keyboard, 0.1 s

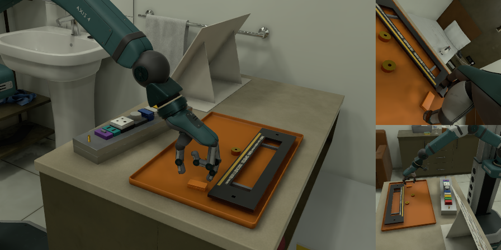R 45 432 684, -3 100 -9, 94 0 -35, 30, tips 15 15 124, 15 78 126, 6 43 74. Base. Camera 475, 3 43 90, 100 -6 0

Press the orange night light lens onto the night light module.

> f3
